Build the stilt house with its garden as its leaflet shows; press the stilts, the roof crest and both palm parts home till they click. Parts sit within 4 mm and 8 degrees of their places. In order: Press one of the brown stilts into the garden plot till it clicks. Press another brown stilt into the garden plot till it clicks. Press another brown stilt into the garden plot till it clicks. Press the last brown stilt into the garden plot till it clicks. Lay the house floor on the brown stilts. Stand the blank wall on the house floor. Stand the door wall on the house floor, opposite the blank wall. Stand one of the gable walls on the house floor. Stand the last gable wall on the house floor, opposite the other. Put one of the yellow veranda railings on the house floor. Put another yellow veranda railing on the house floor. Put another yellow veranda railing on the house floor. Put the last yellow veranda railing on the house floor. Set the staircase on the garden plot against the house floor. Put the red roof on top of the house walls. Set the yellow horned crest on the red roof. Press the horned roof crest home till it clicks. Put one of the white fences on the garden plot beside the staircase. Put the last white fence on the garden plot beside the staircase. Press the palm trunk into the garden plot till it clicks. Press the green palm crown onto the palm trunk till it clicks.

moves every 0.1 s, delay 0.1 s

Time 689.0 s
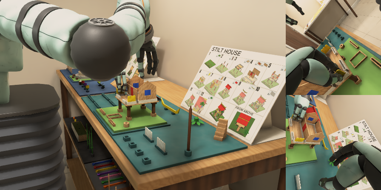C516 R504545443500600504549497587040t513513604i518566605m503565606e485516352 L482574501505600493458509590000t513468605i518455605m503455606e408537563

Lt500502500i500497500m500497500
Lt500505500i500493500m500494500
Lt500507500i500491500m500492500
hold
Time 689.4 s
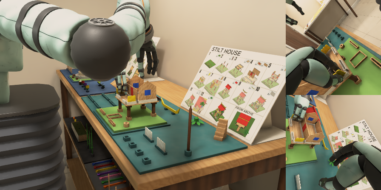C516 R504545443500600504549497587040t513513604i518566605m503565606e485516352 L482574501505600493458509590006t513470605i518452605m503452605e408537563

hold
Li500499500
hold
hold
L499496500
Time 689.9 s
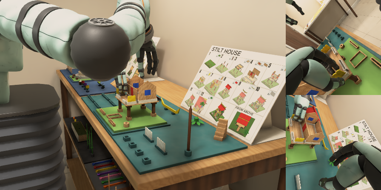C516 R504545443500600504549497587040t513513604i518566605m503565606e485516352 L482574501505600493458509590018t513476605i518445605m503446605e408537563

L498494500
L498491499
L498489499
L498489500
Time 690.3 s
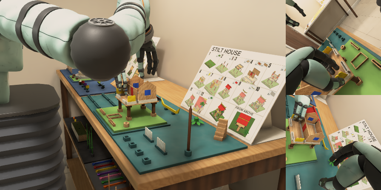C516 R504545443500600504549497587040t513513604i518566605m503565606e485516352 L482572501505600493458509590018t513476605i518445605m503446605e408536564

L499489501
L498490502
L497491504
L496494507
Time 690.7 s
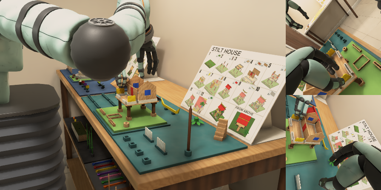C516 R504545443500600504549497587040t513513604i518566605m503565606e485516352 L482568502505600493458509590018t513476605i518445605m503446605e408534565

L496497509
L495498510
L494499513500499500500
L492500515500496500500
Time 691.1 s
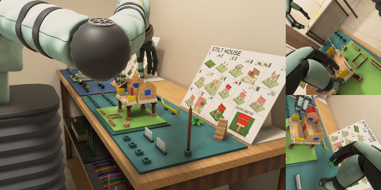C516 R504545443500600504549497587040t513513604i518566605m503565606e485516352 L480567506505600493458509590018t513476605i518445605m503446605e406532567

L491500517500494500500m500499500
L491500520500493500500
L492501521500492500500e481501505
L493502523500490500500
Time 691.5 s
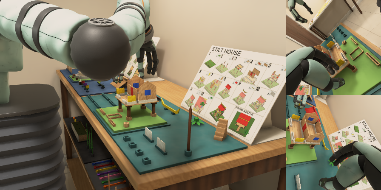C516 R504545443500600504549497587040t513513604i518566605m503565606e485516352 L477567516506600493448509585018t513476605i518445605m503445605e396532571

L494502524500489501500
L496503524500488501500
L498504524501486500500
L499505523500485500500
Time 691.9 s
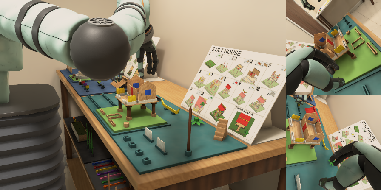C516 R504545443500600504549497587040t513513604i518566605m503565606e485516352 L476569527506600495433508574019t513476605i518445605m503445605e388530573

L500505523500484500500t500501500i500499500
L501505523500483500500
L502505523500483501500
L502505523501483501500
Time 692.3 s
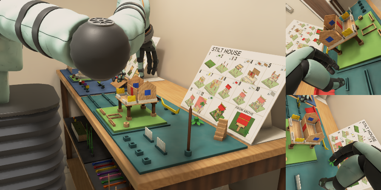C516 R504545443500600504549497587040t513513604i518566605m503565606e485516352 L477572538506600495417508555020t513477605i518444605m503445605e383530574

L502505522501482500500
L501505521500482500500
L501505520500482500500
L501505519501482500500
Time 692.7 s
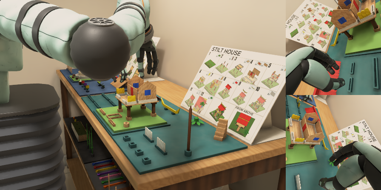C516 R504545443500600504549497587040t513513604i518566605m503565606e485516352 L477575548507600497406507533020t513477605i518444605m503445605e380530574

L501504517501482500500
L501505515500483500500
L501506514501483500500
L501507512501483501500
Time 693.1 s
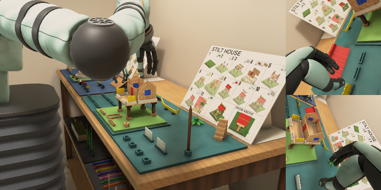C516 R504545443500600504549497587040t513513604i518566605m503565606e485516352 L478578556507600499400507507020t513477605i518444605m503445605e378531574

L500508510500484501500
L500510508500485500500
L500511506501486500500
L499512504501488500500
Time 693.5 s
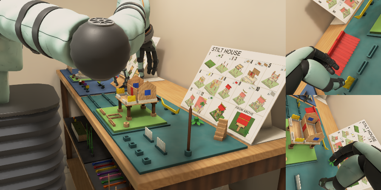C516 R504545443500600504549497587040t513513604i518566605m503565606e485516352 L478582561506600500402506483020t513477605i518444605m503445605e378536571

L499513502501489500500
L500512501500489500500
L500509499500491500500
L499508499501493500500
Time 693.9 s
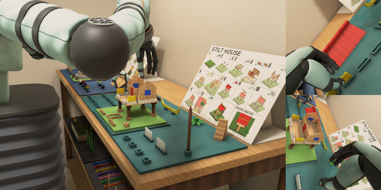C516 R504545443500600504549497587040t513513604i518566605m503565606e485516352 L478588563505600502406505466020t513477605i518444605m503445605e379542568

L499508500501494500500
L499506500500496500500
L499504500
L499503499
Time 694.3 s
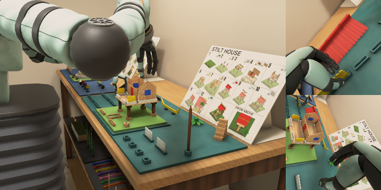C516 R504545443500600504549497587040t513513604i518566605m503565606e485516352 L478592563505600502409505459020t513477605i518444605m503445605e379546565

L499502499
hold
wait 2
Lt500497499i500502499m500501499
L499499500t501493498i500504499m500503499
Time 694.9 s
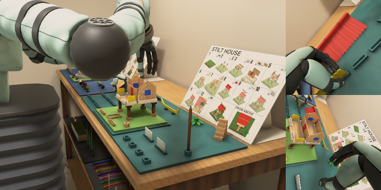C516 R504545443500600504549497587040t513513604i518566605m503565606e485516352 L478593563505600502409505459020t513477605i518444605m503445605e379546565

Lt500498500i500502500m500501500
Lt500498500i500501500
Lt500495499i500503499m500502499
Lt500500501i500501500m500502500
Lt500501500i500499500m501500500
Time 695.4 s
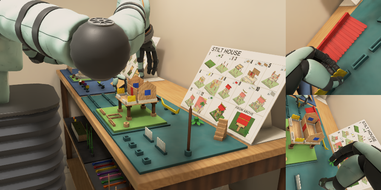C516 R504545443500600504549497587040t513513604i518566605m503565606e485516352 L478593563505600502409505459010t513471603i518449604m503447604e379546565

Lt500497499i500502500m500501500
Lt500497501i500502501m500504501
Lt500498501
Lt500498500i500503500m500505500
Lt500495500i500505500m500506500
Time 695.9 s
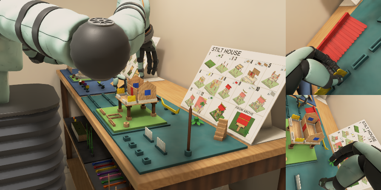C516 R504545443500600504549497587040t513513604i518566605m503565606e485516352 L478593563505600502409505459007t513470605i518450605m503450606e379546565

Li500505500m500506500
Lt500496500i500505500m500505500
Lt500498499i500502499m500502499
Lt500494497i499503498m500502498
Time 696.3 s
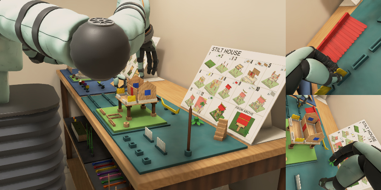C516 R504545443500600504549497587040t513513604i518566605m503565606e485516352 L478593563505600502409505459000t513467605i518455606m503456606e379546565

Lt501491496i499504498m501503498
hold
hold
L500494499m500504498
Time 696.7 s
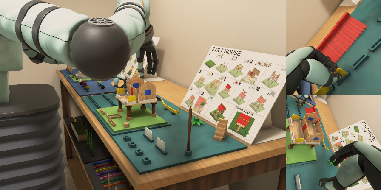C516 R504545443500600504549497587040t513513604i518566605m503565606e485516352 L478593563505600502409505459000t513466604i517455605m504455606e379546565

L500489500
L499484500
L499480499
L498479497
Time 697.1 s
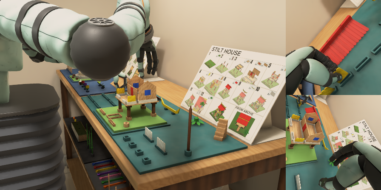C516 R504545443500600504549497587040t513513604i518566605m503565606e485516352 L478589563505600502409505459000t513466604i517455605m504456605e380544566

L497479493
L496480488
L495482483
L493484479
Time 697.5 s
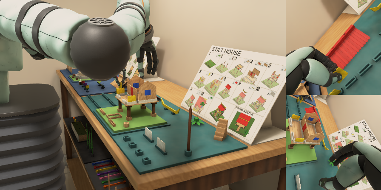C516 R504545443500600504549497587040t513513604i518566605m503565606e485516352 L477580559505600503409506459000t513466604i517455605m504456605e380542568

L492486475
L492486473
L493486473
L492486474t500493498
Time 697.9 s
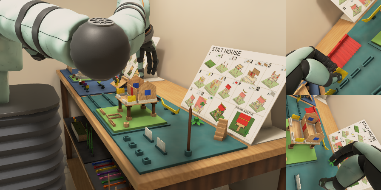C516 R504545443500600504549497587040t513513604i518566605m503565606e485516352 L474574548505600503409506459000t513466604i517455605m504456605e382544566

L492486474
L492486473
L492486473
L494487473
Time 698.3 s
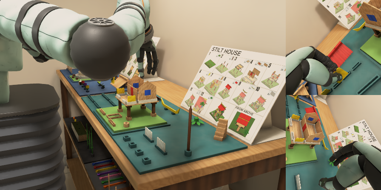C516 R504545443500600504549497587040t513513604i518566605m503565606e485516352 L471569538505600503409506459000t513466604i517455605m504456605e385545565

L496488472500499500500
L499489471
L502492471
L505494471
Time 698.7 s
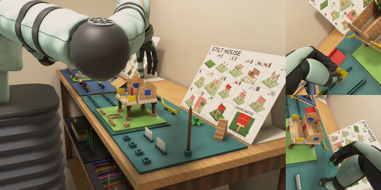C516 R504545443500600504549497587040t513513604i518566605m503565606e485516352 L469564524505600503409506458000t513466604i517455605m504456605e395550558

L507495471
L509497471
L511499472
L512499473
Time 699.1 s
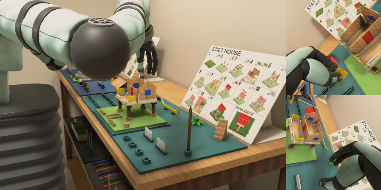C516 R504545443500600504549497587040t513513604i518566605m503565606e485516352 L473563511505600503409506459000t513466604i517455605m504456605e407554549

L511499473500500499500
L511498473
L511498472
L511498474e519500478
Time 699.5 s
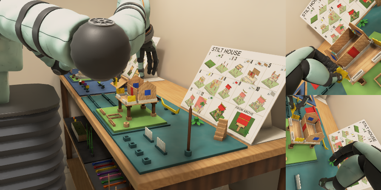C516 R504545443500600504549497587040t513513604i518566605m503565606e485516352 L478563501505600503409506458000t513466604i517455605m504456605e413556540

L510498475
L509499478500499499500
L507499481e513496487
L506501484e514490497
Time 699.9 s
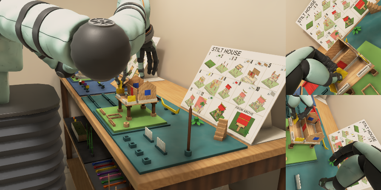C516 R504545443500600504549497587040t513513604i518566605m503565606e485516352 L483563489506600503410507458000t513466604i517455605m504456605e421556530

L506503487e514487503
L505507491
L503510495
L501510498
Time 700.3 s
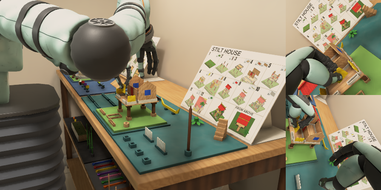C516 R504545443500600504549497587040t513513604i518566605m503565606e485516352 L487566483506600504410507457000t513466604i517455605m504456605e426552529

L500509500
L500507501
L500504500
L499502500
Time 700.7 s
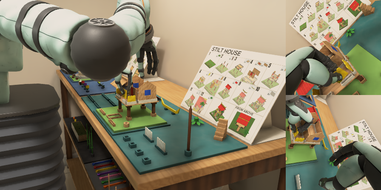C516 R504545443500600504549497587040t513513604i518566605m503565606e485516352 L487570483506600503410507458000t513466604i517455605m504456605e426552530

hold
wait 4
L498498501t499493497
hold
hold
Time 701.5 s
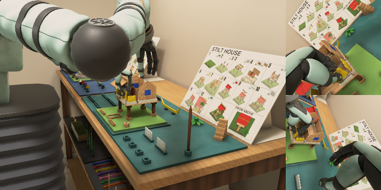C516 R504545443500600504549497587040t513513604i518566605m503565606e485516352 L487571483506600503410507458000t513466604i517455605m504456605e425552531

hold
L498499501500504498500
L497500500500507497500e501490517
L497500500499508497500
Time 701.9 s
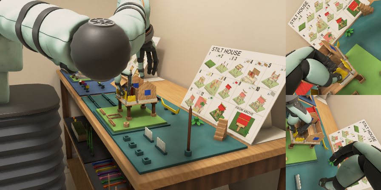C516 R504545443500600504549497587040t513513604i518566605m503565606e485516352 L487571483507600503409508460000t513466604i517455605m504456605e425551532

L498499500499508497500
hold
L499498501500501499500
hold
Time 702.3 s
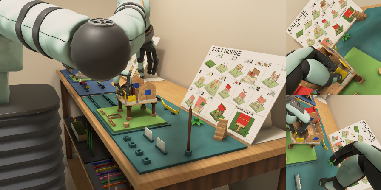C516 R504545443500600504549497587040t513513604i518566605m503565606e485516352 L487571483511599502406511469000t513466604i517455605m504456605e425548538

hold
L498499500
L498500500
L499500500500499499500
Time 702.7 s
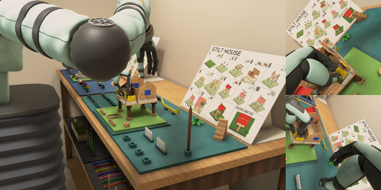C516 R504545443500600504549497587040t513513604i518566605m503565606e485516352 L487571482512599502406512469000t513466604i517455605m504456605e425548538

L499500500
L499501500
L499501500
hold
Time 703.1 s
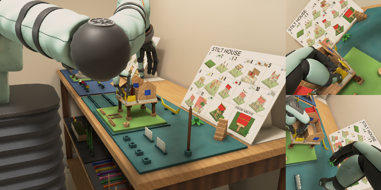C516 R504545443500600504549497587040t513513604i518566605m503565606e485516352 L487572482513599502406513468000t513466604i517455605m504456605e425548538

L498499501
hold
hold
L499499500
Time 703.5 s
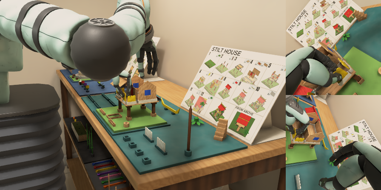C516 R504545443500600504549497587040t513513604i518566605m503565606e485516352 L487572482513599502406513468000t513466604i517455605m504456605e425548538

L499499500501500500500
L499500501
L499501501
L499501501
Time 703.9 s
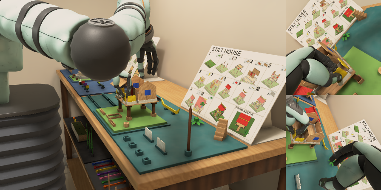C516 R504545443500600504549497587040t513513604i518566605m503565606e485516352 L487573482512599503406513468000t513466604i517455605m504456605e425549538

L498501500
L498501500
L499501500
hold
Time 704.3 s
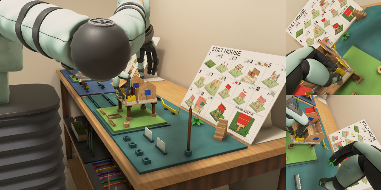C516 R504545443500600504549497587040t513513604i518566605m503565606e485516352 L487574482513599503406513468000t513466604i517455605m504456605e425549538

hold
hold
Lt500497499i500502499m500501499
Lt501500500i500501500m500501500
Lt500501500i500499500m500499500
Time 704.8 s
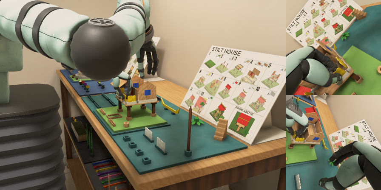C516 R504545443500600504549497587040t513513604i518566605m503565606e485516352 L487574482512599503406513468000t513466604i517454605m504456605e425549538

Lt500501500i500498500m500498500
Lt500502500i500497500m500497500
Lt500503500i500497500m500497500
Lt500506500i500494500m500492500
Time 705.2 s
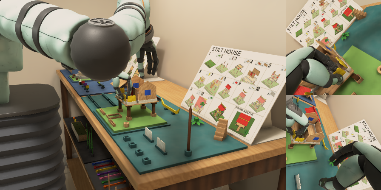C516 R504545443500600504549497587040t513513604i518566605m503565606e485516352 L487574482512599503406513468004t513469604i517451605m504453606e425549538

hold
Lt500504500
hold
L498496501
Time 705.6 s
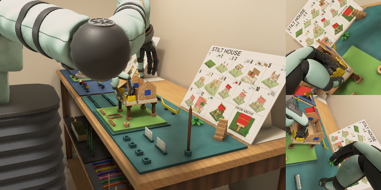C516 R504545443500600504549497587040t513513604i518566605m503565606e485516352 L487574482512599503406513468015t513474604i517447605m504446605e425549538

L498491501t500501500
L499487500
L499483500
L498482502e504496500
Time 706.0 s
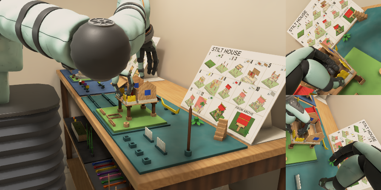C516 R504545443500600504549497587040t513513604i518566605m503565606e485516352 L487570482512599503406513468016t513474604i517447605m504446605e425549537

L496484506
L494489511t500501501i500499500
L492494516
L489497521t500501500
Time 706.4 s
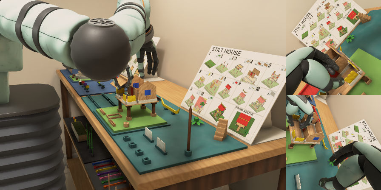C516 R504545443500600504549497587040t513513604i518566605m503565606e485516352 L485565487513599503406513469017t513475605i517446605m504446605e424548540

L486498526
L485499530e480494528
L484499533
L483498535
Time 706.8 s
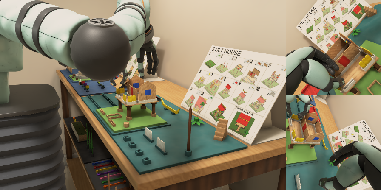C516 R504545443500600504549497587040t513513604i518566605m503565606e485516352 L480565498513599503406513468017t513476604i517446605m504446605e417547548

L482498536
L483499536500499501500m500499500e469485529
L485500536
L488502536500499501500
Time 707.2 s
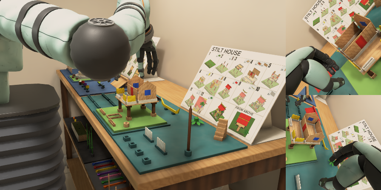C516 R504545443500600504549497587040t513513604i518566605m503565606e485516352 L473565513512599502406512468018t513476604i517446605m503445605e404542562

L491504537500498501500
L495506537t500501500i500499500
L499507537500499501500
L501508538500498501500
